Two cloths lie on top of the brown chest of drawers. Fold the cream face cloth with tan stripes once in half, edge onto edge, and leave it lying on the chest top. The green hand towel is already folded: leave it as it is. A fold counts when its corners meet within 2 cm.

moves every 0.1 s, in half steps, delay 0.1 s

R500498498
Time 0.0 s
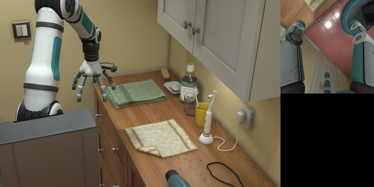C530 R452722640500600500406500467158t500410647i585472647m553573647r447573647l415472647e435599560

R514502495500524500500t500504500i496501500m498497500r502497500l504501500
R535508493500558500500t500507500i493502500m496494500r504494500l507502500
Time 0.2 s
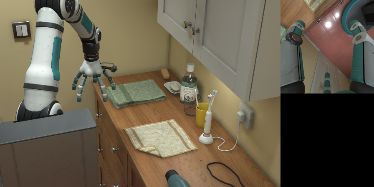C530 R452722640500600500405500469158t500410647i585472647m553573647r447573647l415472647e435599560

R549512490500580500500t500510500i491503500m494492500r506492500l509503500
R553512490500588500500t500510500i490503500m494492500r506492500l510503500
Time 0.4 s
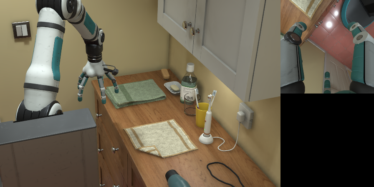C530 R457723639500600500400500495153t500416647i580474647m550568647r450568647l420474647e436600560

R553512490500588500500t500509500i490503500m494492500r506492500l510503500
R551512490500588500500t500506500i490504500m494491500r506491500l510504500
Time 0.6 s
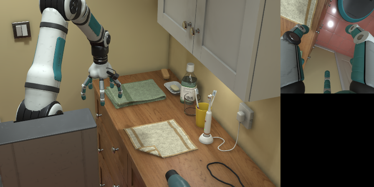C530 R463725639500600500404500528140t500422647i574476647m546563647r454563647l426476647e439600561

R551514490500588500500t500505500i490504500m494491500r506491500l510504500
R551516490500588498500t500505500i490504500m494491500r506491500l510504500
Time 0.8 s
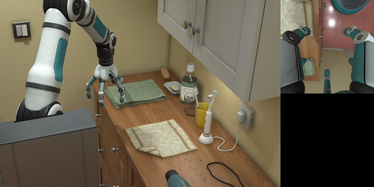C530 R468726638499600500418500558129t500426647i568478647m542558647r458558647l432478647e441601561

R551518490500588498500t500507500i490503500m493491500r507491500l510503500
R551520490500586500500t500507500i489503500m493491500r507491500l511503500
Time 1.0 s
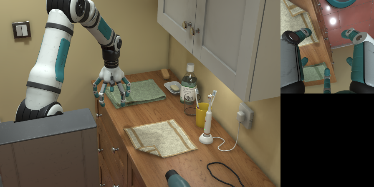C530 R474728637500600500441500581118t500429647i562480647m539553647r461553647l438480647e444602562

R551522490500586500500t500508500i489503500m493491500r507491500l511503500
R551522490500588498500t500508500i489503500m493491500r507491500l511503500
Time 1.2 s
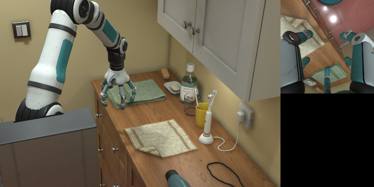C530 R479731636499600500470500596106t500434647i556482647m534547647r466547647l444482647e446604563

R551522490500588498500t500509500i489504500m493491500r507491500l511504500
R551526490500588500500t500509500i489504500m493490500r507491500l511504500
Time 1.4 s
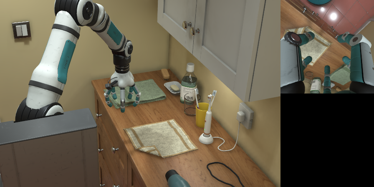C530 R485733635500600500503500600094t500439647i550484647m530542647r469542647l450484647e449606564

R551528490502588500500t500509500i489504500m493490500r507490500l511504500
R549530490500588498500t500510500i489504500m493490500r507490500l511504500
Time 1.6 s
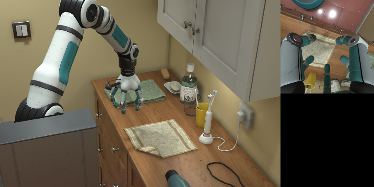C530 R490737634499600500536501593081t500445647i543486647m526537647r473537647l457486647e453608566

R549530488500588498500t500510500i488504500m493490500r507490500l512504500
R549530490502588500500t500511500i489503500m493491500r507491500l511504500
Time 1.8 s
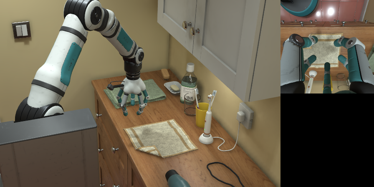C530 R496740634500600499564500577068t500451647i537488647m522531647r478531647l463488647e456610567

R551532490502588500500t500511499i494502499m496495499r504495499l506502499
R551534490504586500500t500511499i495501499m497496499r503496499l505501499
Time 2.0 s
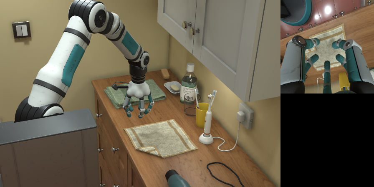C530 R501744633499600500586500552055t500458647i530490647m518526647r481526647l470490647e459613568

R549536488508586501500t500511500
R549536488512588501500t500503499i494502498m496495498r503495498l506502498
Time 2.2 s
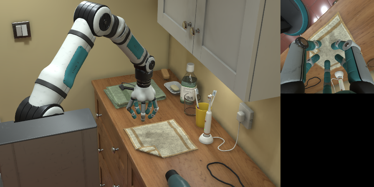C530 R507748632499600502598500522047t500464646i528491646m517524646r483524646l472491646e463616569

R547538488514588499500t500510495i482506492m489485492r511485492l517506492
R549540488514586499500t500502500i500500501m501500500r500500501l499500500
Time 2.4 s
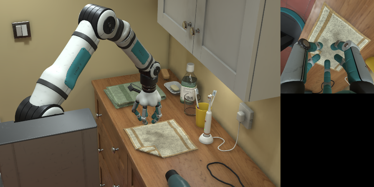C530 R513752631500600506599500489041t500468646i525492646m515521646r484522645l475492646e467618569

R547542488516586499500t500501500i500500501m500500501r500500501l500500501
R547540490516586499500t500506498i494502497m497495497r504495497l506502497
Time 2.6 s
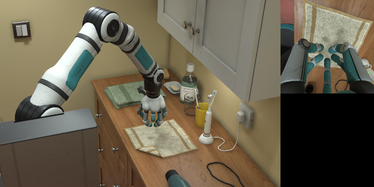C530 R518757630503599511591502458031t500472645i520493644m512517643r488517644l480494643e470620569

R533528493512564499500t500498501i506498501m503505502r497504501l495498502
R514510495506528500500t500498501i504499501m502503501r498503501l497499501
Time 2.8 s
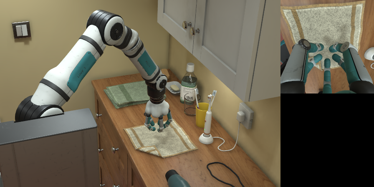C530 R523761629507599515574505432027t500474644i518494643m511516643r489516643l482494643e473623569

R500500496502506500500t500497503i509497504m506508504r494508504l491497504
R498496498m503504502
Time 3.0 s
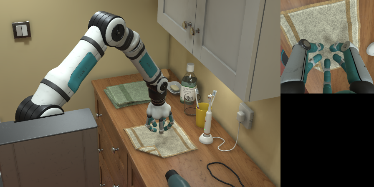C530 R524762629508598516569506428036t500471645i523492645m514520645r486520645l477493645e474624569

Ri503499501
R498510496
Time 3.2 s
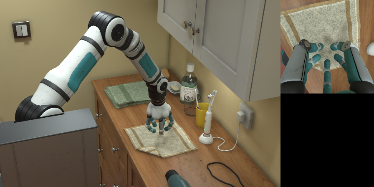C530 R524762629508598516569506428040t500471647i526491647m516522646r484523646l474492646e474624569

R497532492500498500500
R495544488500496500500
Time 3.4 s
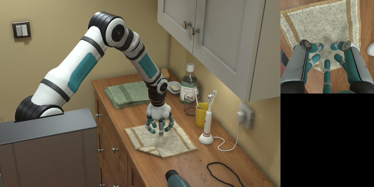C530 R524764629508598516569506428041t500471647i527491646m516523647r483523647l473491647e474624569

R493542483
R492532479500498498500
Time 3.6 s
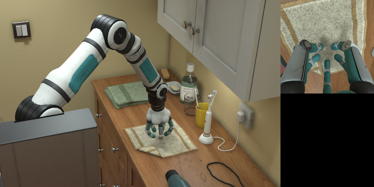C530 R524769627508598516570506429041t500471647i527491646m516523647r483523647l473491647e476627570

R486524473
R483512465
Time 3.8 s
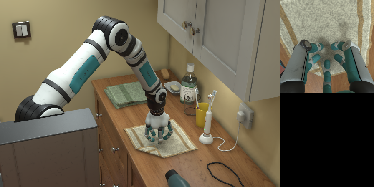C530 R523773625508598516571505429041t500471647i527491646m516523647r483523647l473491647e477629571

R479504456
R476500450
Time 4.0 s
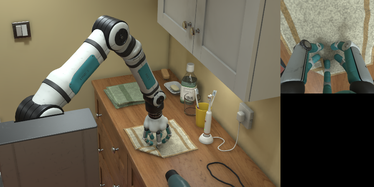C530 R521774621508598516571505429041t500471647i527491646m516523647r483523647l473491647e477628570

R472500448
R472498446
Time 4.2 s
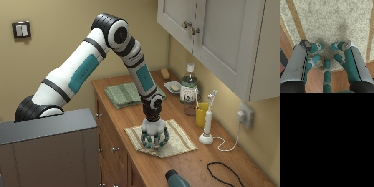C530 R518774616509598516571505429041t500471647i527491646m516523647r483523647l473491647e476626568

R472498446
R472496446
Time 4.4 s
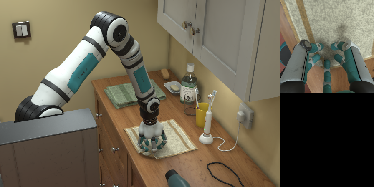C530 R515774610509598516571505429041t500471647i527491646m516523647r483523647l473491647e476623566

R472492448
R478482454
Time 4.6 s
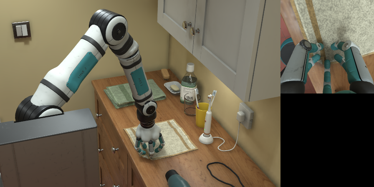C530 R512774604509598516571505429041t500471647i527491646m516523647r483523647l473491647e475621564

R485470463
R500464476
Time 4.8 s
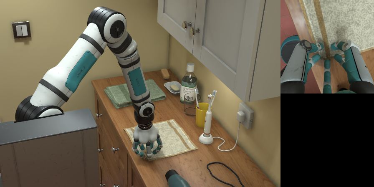C530 R510772600509598516571505429041t500471647i527491646m516523647r483523647l473491647e475618562

R519462489500502502500
R540468503498508504500
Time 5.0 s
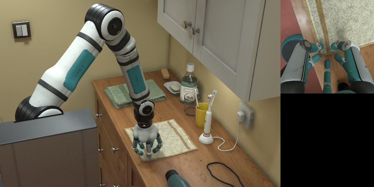C530 R511768598509598516571505429041t500471647i527491646m516523647r483523647l473491647e473615559

R557480513494516506500
R569494517489528507500
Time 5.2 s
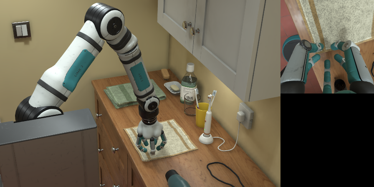C530 R516764599507599515568506427041t500471647i527491646m516523647r483523647l473491647e473613557

R571506520487538509500
R569510519487544511500
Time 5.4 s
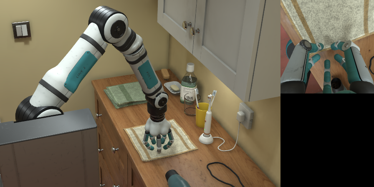C530 R524764601506599510558505419041t500471647i527491646m516523647r483523647l473491647e476616558

R569512519485546511500
R551508512489534507500
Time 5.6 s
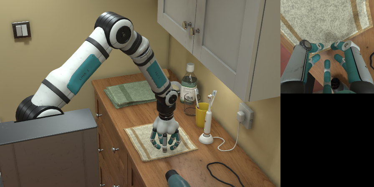C530 R531766603502600504543502410041t500471647i527491646m516523647r483523647l473491647e480622560

R522504504
hold
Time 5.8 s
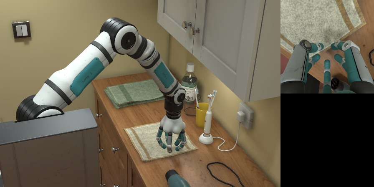C530 R536767604500600500534500406041t500471647i527491646m516523647r483523647l473491647e484627562

R496498500500500500500
hold
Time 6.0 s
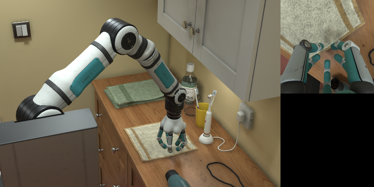C530 R536767604500600500534500406041t500471647i527491646m516523647r483523647l473491647e484627562

R498498500
hold
